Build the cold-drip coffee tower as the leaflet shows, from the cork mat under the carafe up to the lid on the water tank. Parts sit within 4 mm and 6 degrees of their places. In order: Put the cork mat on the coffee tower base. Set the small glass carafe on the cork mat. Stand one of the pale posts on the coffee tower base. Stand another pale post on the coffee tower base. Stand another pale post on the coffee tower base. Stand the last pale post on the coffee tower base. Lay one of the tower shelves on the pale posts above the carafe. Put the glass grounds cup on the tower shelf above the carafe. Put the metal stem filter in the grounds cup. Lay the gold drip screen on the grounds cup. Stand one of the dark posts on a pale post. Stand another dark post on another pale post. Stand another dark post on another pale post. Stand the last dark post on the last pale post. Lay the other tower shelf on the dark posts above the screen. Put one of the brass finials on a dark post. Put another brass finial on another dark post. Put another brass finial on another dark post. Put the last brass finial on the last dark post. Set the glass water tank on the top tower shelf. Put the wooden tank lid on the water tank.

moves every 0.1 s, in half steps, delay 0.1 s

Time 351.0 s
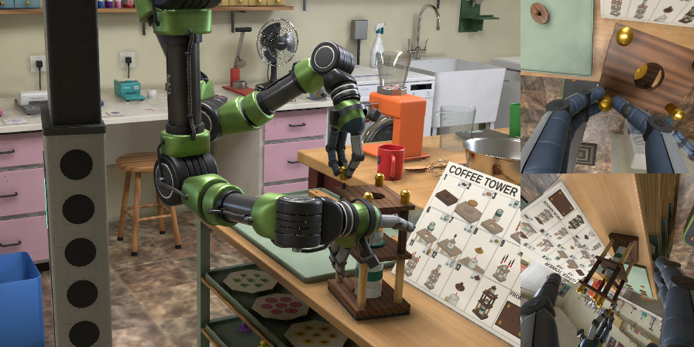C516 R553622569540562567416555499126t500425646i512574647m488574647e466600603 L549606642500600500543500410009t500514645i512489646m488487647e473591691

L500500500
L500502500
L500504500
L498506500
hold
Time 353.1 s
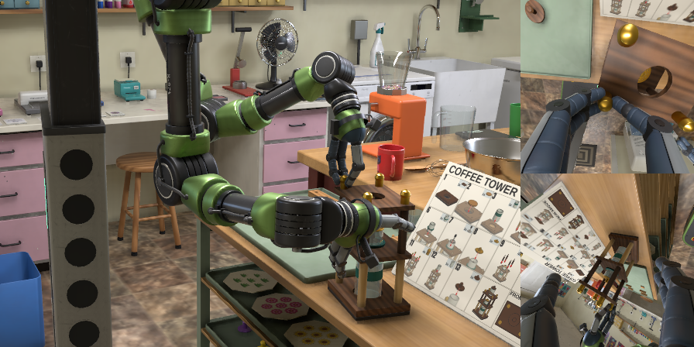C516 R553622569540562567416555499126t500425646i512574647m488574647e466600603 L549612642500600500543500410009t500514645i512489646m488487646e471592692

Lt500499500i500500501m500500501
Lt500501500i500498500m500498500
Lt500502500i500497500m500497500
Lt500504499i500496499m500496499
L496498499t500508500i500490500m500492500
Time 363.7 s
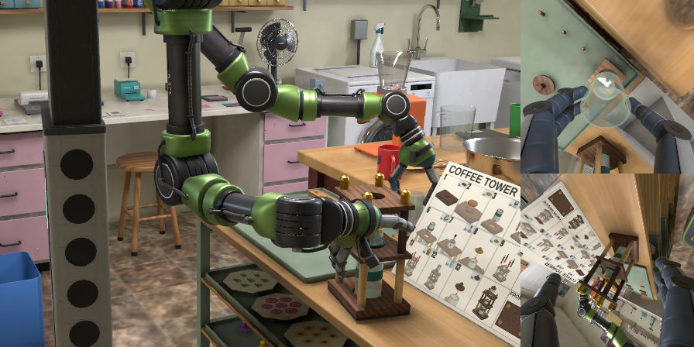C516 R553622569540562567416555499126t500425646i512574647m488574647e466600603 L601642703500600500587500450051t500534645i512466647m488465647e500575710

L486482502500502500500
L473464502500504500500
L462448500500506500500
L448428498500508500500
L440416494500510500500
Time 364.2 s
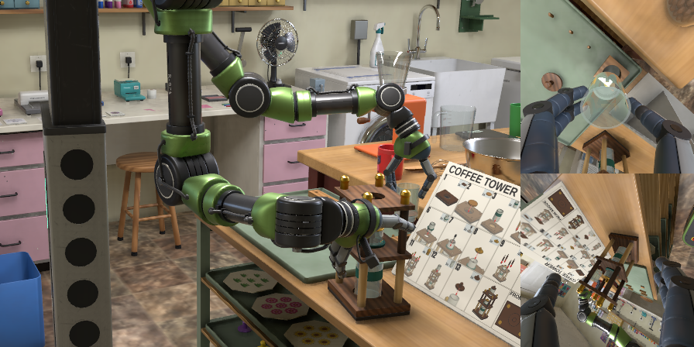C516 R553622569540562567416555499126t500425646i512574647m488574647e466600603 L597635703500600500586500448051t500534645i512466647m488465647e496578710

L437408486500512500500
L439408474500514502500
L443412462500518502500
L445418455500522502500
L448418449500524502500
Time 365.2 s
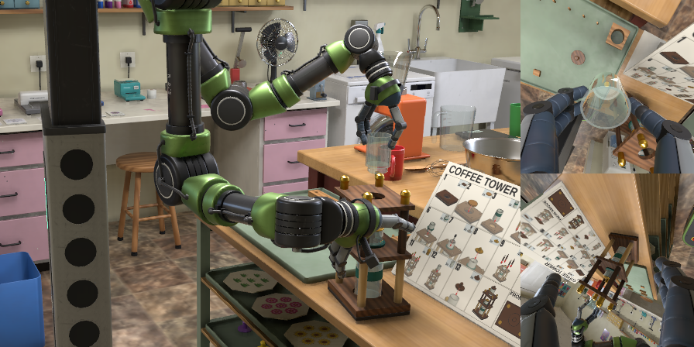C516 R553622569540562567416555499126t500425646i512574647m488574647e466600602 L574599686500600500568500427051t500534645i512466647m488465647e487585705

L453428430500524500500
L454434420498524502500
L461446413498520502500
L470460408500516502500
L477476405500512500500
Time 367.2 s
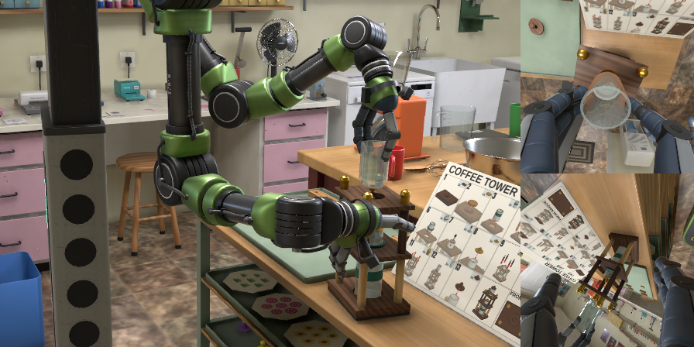C516 R553622569540562567416555499126t500425646i512574647m488574647e466600603 L562593630499600501543502410051t500534645i512466647m488465647e489578680

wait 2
L498496502
hold
L500500502
L500504502
L501508504
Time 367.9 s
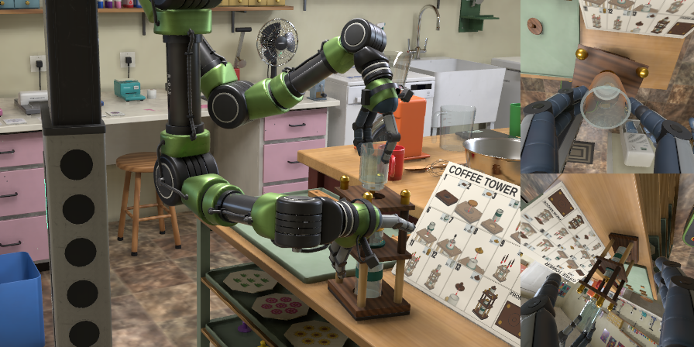C516 R553622569540562567416555499126t500425646i512574647m488574647e466600603 L562593629500600501543501410051t500534645i512466647m488465647e488579680

L499510504
L499510504
L497510504
hold
hold
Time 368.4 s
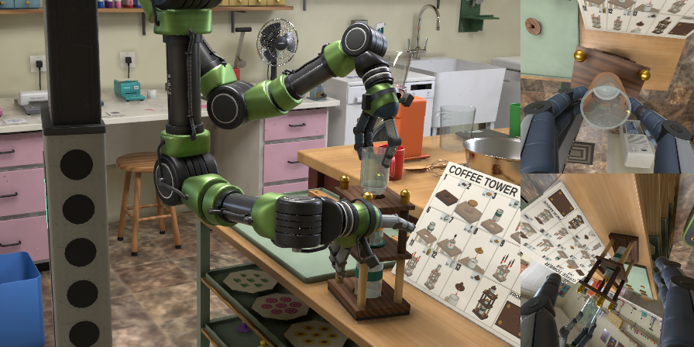C516 R553622569540562567416555499126t500425646i512574647m488574647e466600603 L563596630500600501543501410051t500534645i512466647m488465647e488579681

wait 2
L498500500
L498504500
L498506500
L496508501
L496508501
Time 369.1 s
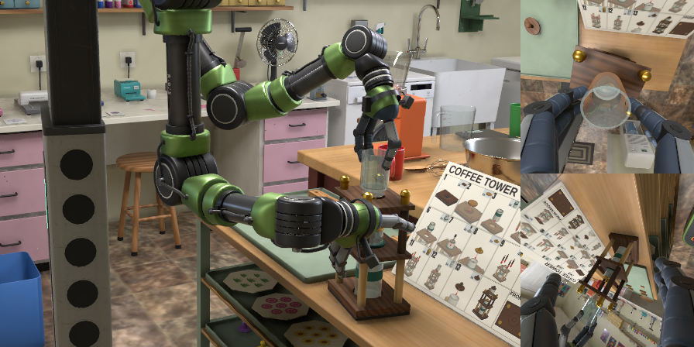C516 R553622569540562567416555499126t500425646i512574647m488574647e466600603 L563597630499600501543501410051t500534645i512466647m488465647e488580681

L498508500
L498508500
L498508500
L496510501
L498510502
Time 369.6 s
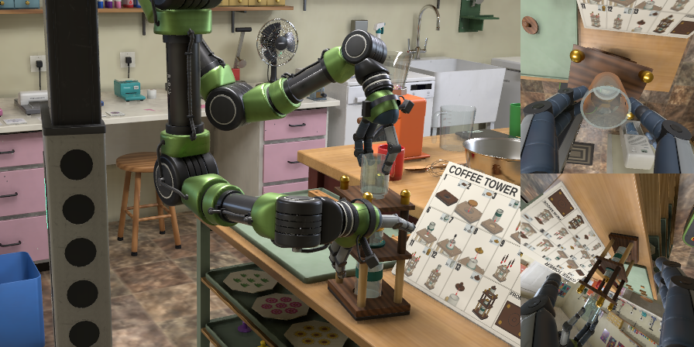C516 R553622569540562567416555499126t500425646i512574647m488574647e466600603 L563599629500600501543501410051t500534645i512466647m488465647e487580681

L498510502
L498508502
hold
hold
hold
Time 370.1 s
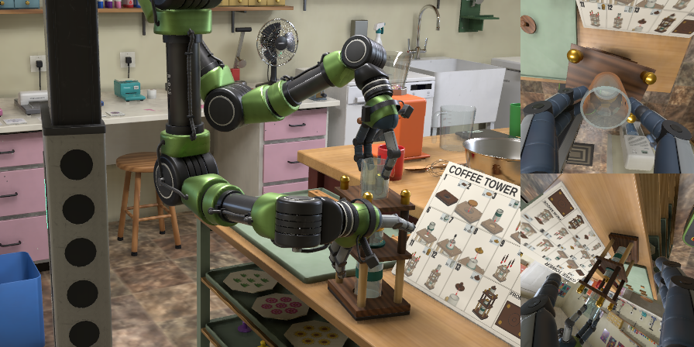C516 R553622569540562567416555499126t500425646i512574647m488574647e466600603 L563602629500600501543501410051t500534645i512466647m488465647e486581682

Lt500492499i500507499m500507499
Lt500499500i500501500m500501500
L495498503t500501500i500498500m500499500
Lt500503500i500497500m500497500
Lt500503500i500496500m500496500
Lt500508500i500493500m500492500
Lt500513500i500490500m500490500
Lt500510500
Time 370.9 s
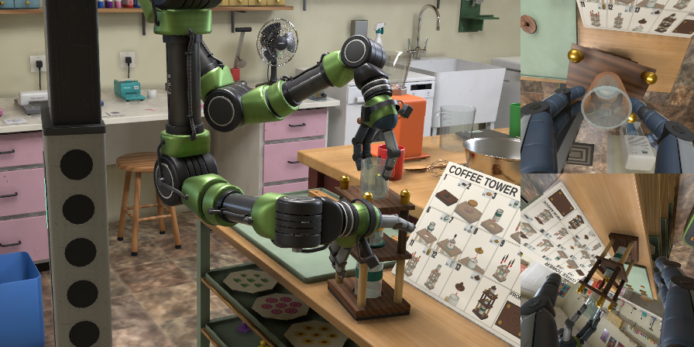C516 R553622569540562567416555499126t500425646i512574647m488574647e466600603 L563602630500600501543501410062t500539645i512461647m488460647e486581682

hold
hold
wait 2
L498496502
L498490502
L496480501
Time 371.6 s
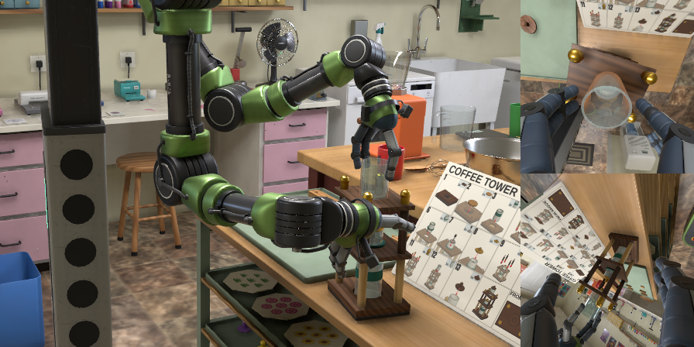C516 R553622569540562567416555499126t500425646i512574647m488574647e466600603 L563601630500600501543501410079t500549645i512453647m488453647e486581682

L496468501
L496458501
L496450501
L496452501
L498460502
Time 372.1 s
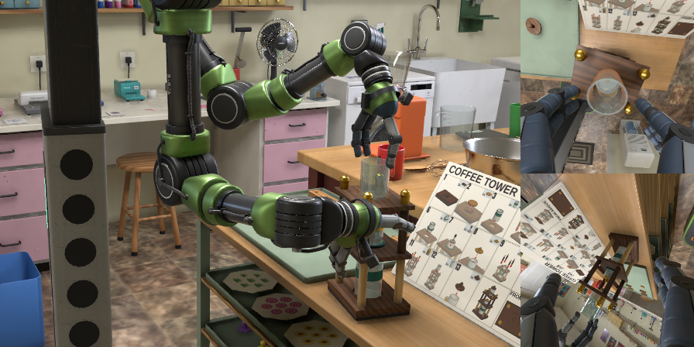C516 R553622569540562567416555499126t500425646i512574647m488574647e466600603 L562594630500600501543501410079t500549645i512453647m488453647e488579681

L498472502
hold
L498494502
L498498502
hold
hold
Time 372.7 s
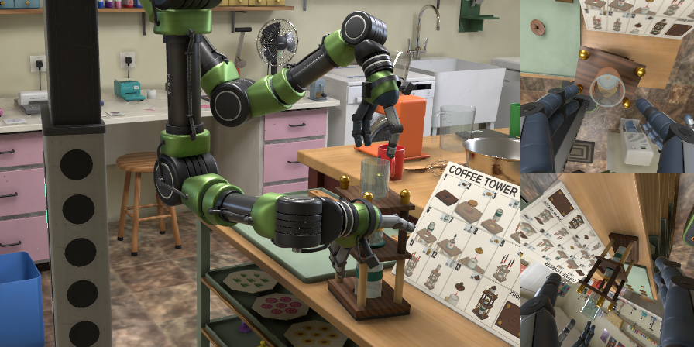C516 R553622569540562567416555499126t500425646i512574647m488574647e466600603 L563590630500600501543501410079t500549645i512453647m488453647e490578680

L496498510t500491500i500508500m500508500
L496496522t500487500i500512500m500512500
L493496543t500487500i500512500m500512500
L489496565t500488500i500512500m500512500
L486496587t500489500i500512500m500512500
L485496603t500496499i500503499m500503499
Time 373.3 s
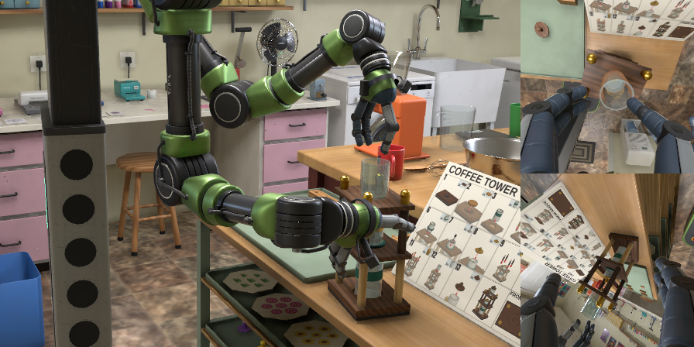C516 R553622569540562567416555499126t500425646i512574647m488574647e466600603 L562589636500600501543501410052t500534645i512466647m488466647e489579683

L486500609t500498500i500503500m500503500
L486506611t500497500i500503500m500503500
L487522607t500491499i500508499m500508499
L487540605500498500500t500499500i500501500m500502500
L492560600t500494499i500505499m500506499
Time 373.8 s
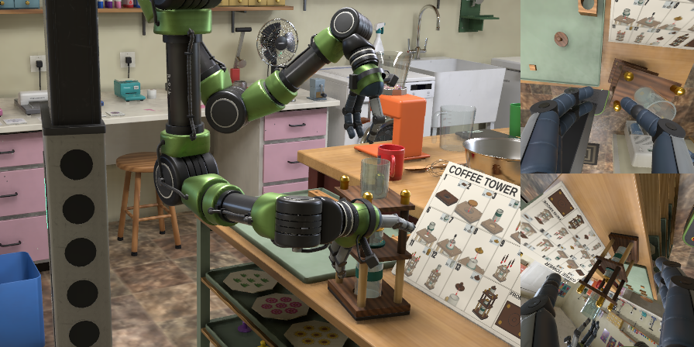C516 R553622570540562567416555499126t500425646i512574647m488574647e466600603 L559590658500600501543501410034t500526645i512474646m488474646e485585694

L495574594500496500500t500502501i500499501m500499501
L498582589500496500500t500502501
L498586585500496500500
L497588581500496500500i500499500m500499500
L497588579500496500500
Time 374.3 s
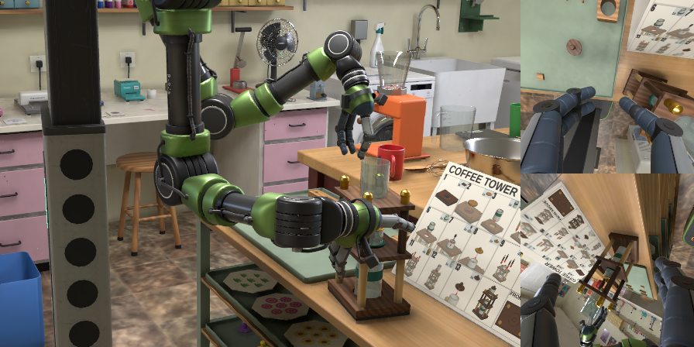C516 R553622569540562567416555499126t500425646i512574647m488574647e466600602 L559606679500600500545500411033t500526645i512475647m488475647e476591704

L497586583500496500500
L498586587500496498500
L498588585500496498500
L497588581500496498500
L496586572500494500500
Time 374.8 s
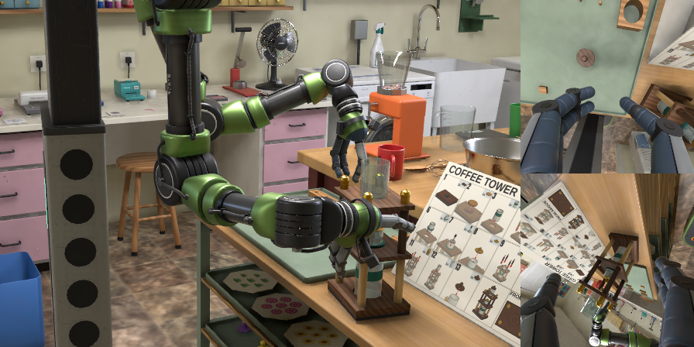C516 R553622569540562567416555499126t500425646i512574647m488574647e466600602 L559625697500600500548500412034t500526646i512475647m488475647e468594710

L495582566
L496574552
L495566542
L493558529
L494554525
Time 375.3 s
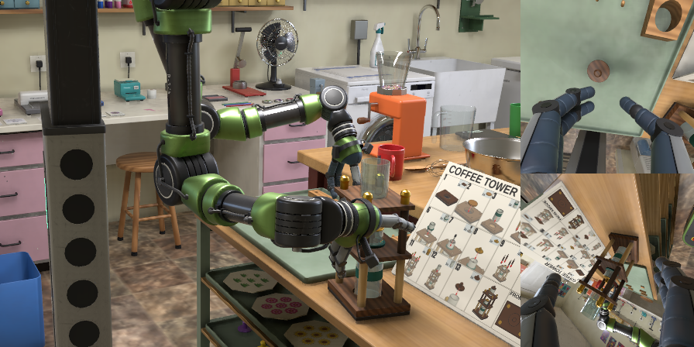C516 R553622570540562567416555499126t500425646i512574647m488574647e466600602 L558643710499600500550500413034t500526646i512475647m488475647e465595713

L495554519
L499556518
L500556514
L500552510
L499542508
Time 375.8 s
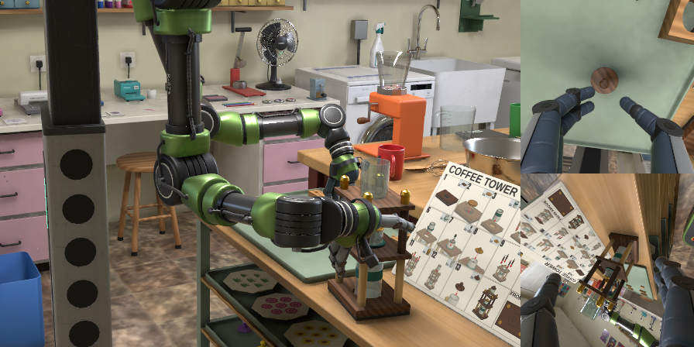C516 R553622570540562567416555499126t500425646i512574647m488574647e466600602 L558656714499600500550500414034t500526646i512475647m488475647e465595714

L499530506
L497518504
hold
hold
hold
